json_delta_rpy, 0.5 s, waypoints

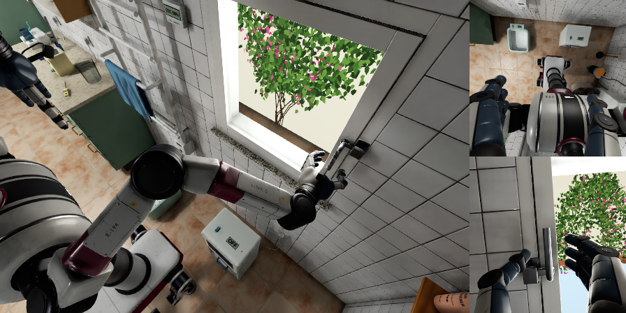R 730 -510 1291, 95 3 -30, -3 100 0, 55, tips 0 -37 145, 23 36 146, 0 36 146, -23 36 146. L 273 99 1484, 0 0 -100, 0 -100 0, 126, tips 0 76 145, 23 -74 147, 0 -74 147, -23 -74 147. Camera 272 -551 1871, 42 40 -81, 66 -75 -2

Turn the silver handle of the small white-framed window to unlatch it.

{"right": {"position": {"x": 23.4, "y": -0.9, "z": -4.7}, "rotation": {"roll": -0.1, "pitch": 0.0, "yaw": 0.0}, "grip": 0.25, "thumb": {"thumb_x": 0.0, "thumb_y": 11.9, "thumb_z": 0.0}, "index": {"index_x": 0.0, "index_y": -12.0, "index_z": 0.0}, "middle": {"middle_x": 0.0, "middle_y": -12.0, "middle_z": 0.0}, "ring": {"ring_x": 0.0, "ring_y": -12.0, "ring_z": 0.0}}, "left": {"position": {"x": 0.1, "y": -0.3, "z": -0.1}, "rotation": {"roll": 0.1, "pitch": 0.1, "yaw": 0.0}}}
